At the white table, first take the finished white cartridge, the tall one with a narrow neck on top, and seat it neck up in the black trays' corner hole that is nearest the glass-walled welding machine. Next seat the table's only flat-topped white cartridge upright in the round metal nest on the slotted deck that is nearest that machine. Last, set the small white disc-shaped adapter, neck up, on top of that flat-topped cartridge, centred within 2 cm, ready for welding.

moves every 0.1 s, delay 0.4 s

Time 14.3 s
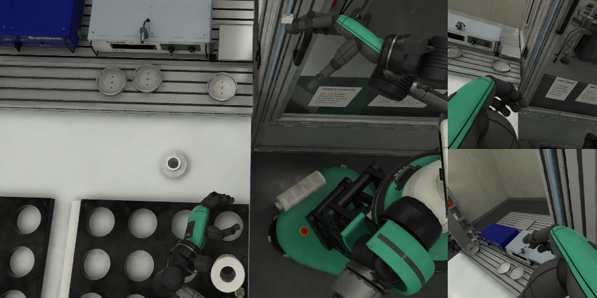C575 R532650335419555480469490595096t515488623i521606624m504606625r487607622l472604602e599703349 L500723274576562520525501403060t515490625i521415626m504416625r487415621l472414609e532715190

L511493550492490509500i500496499r500494500l499493496
L516496549491490509500r500495500
L520498548490490509500r500497500l500498499e487486523
L524501546490489510500e488482525
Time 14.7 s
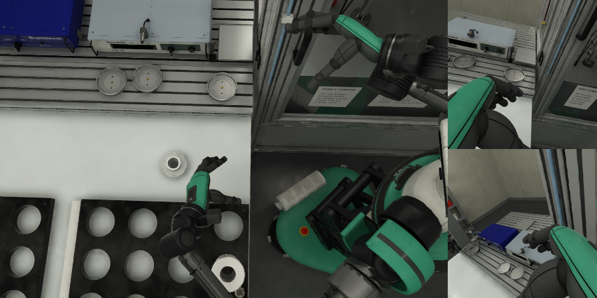C575 R532650335419555480469490595096t515488623i521606624m504606625r487607622l472604602e599703349 L500720293567571523535497406096t515509624i521398626m504397626r488399622l472400605e527712196

L527505544489489510500e488481527
L531511540489489509500e488483531
L533515537489489509500e489483535
L534520533489490509500e491482536
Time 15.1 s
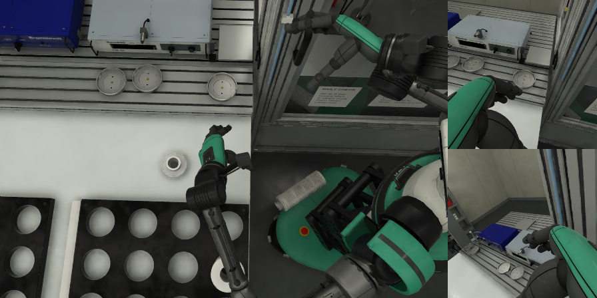C575 R532650335419555480469490595096t515488623i521606624m504606625r487607622l472604602e599703349 L506719313554582520548490413096t515513623i521396625m504394625r488393622l472397603e521707205

L534526528489490508500e493482538
L534531521490490508500e496483536
L532536515492490508500
L529539510493490508500
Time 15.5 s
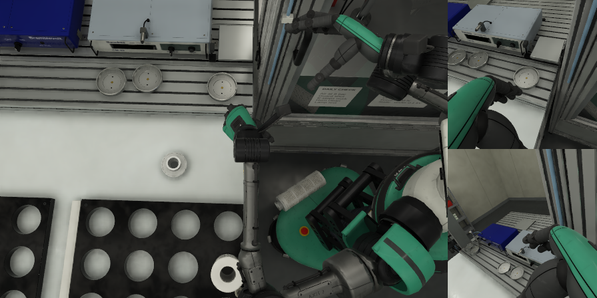C575 R532650335419555480469490595096t515488623i521606624m504606625r487607622l472604602e599703349 L519724329539591513563484424096t515513623i521396625m504394625r488393622l472396602e516700218

L526542505494491508500
L523545500495491508500
L519547495496491508500e500501527
L515547492497492508500
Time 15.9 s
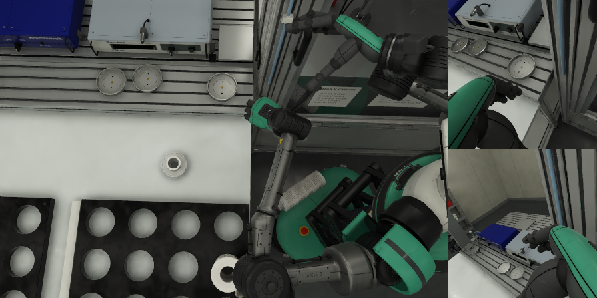C575 R532650335419555480469490595096t515488623i521606624m504606625r487607622l472604602e599703349 L534741338525597504577483438096t515513623i521396625m504394625r488393622l472395602e513692237

L513547490498493508500
L511547488498493509500
L509548487498492509500e502515529
L508548486499493508500e504518530
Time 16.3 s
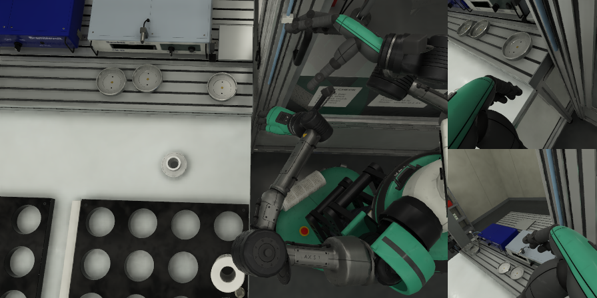C575 R532650335419555480469490595096t515488623i521606624m504606625r487607622l472604602e599703349 L541758336514599501585488448096t515513623i521396625m504394625r488393622l472395602e513693247

L506548485499493509500e504521529
L505547485499493509500e507525531
L505548486499492509500e509529532
L504549487498492509500e512535531
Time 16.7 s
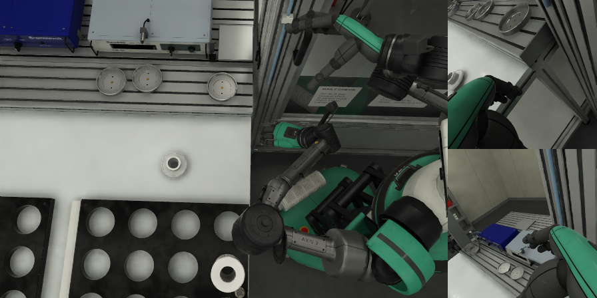C575 R532650335419555480469490595096t515488623i521606624m504606625r487607622l472604602e599703349 L545779331502600500590498457096t515513623i521396625m504394625r488393622l472395602e514698258

L503547490497492509500e515537529
L503544494497492508500e518537527
L504539498496492507500e518533524
L504528502496492505500e516525518
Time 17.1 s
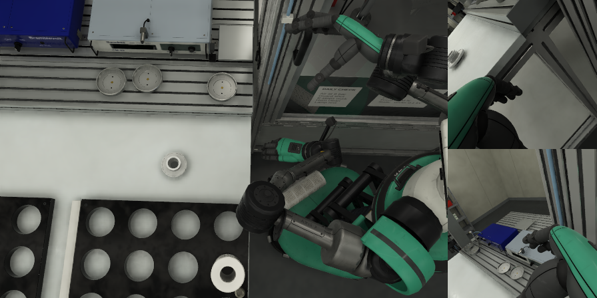C575 R532650335419555480469490595096t515488623i521606624m504606625r487607622l472604602e599703349 L547800325489599498594509467096t515513623i521396625m504394625r488393622l472395602e516709272

L504518504496494503500
L502508503498497501500
L501503501
hold
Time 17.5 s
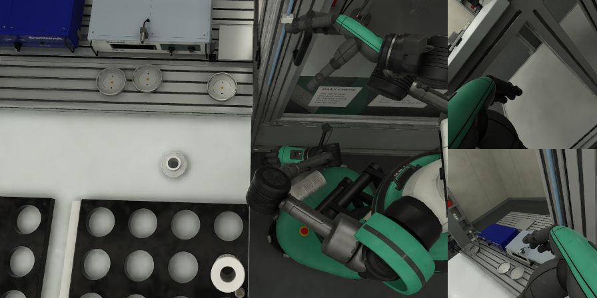C575 R532650335419555480469490595096t515488623i521606624m504606625r487607622l472604602e599703349 L548819323479597490596519479096t515513623i521396625m504394625r488393622l472395602e525726285

hold
hold
L503500501
L509504504500502498500e502507500
L517509507500504496500e503516498
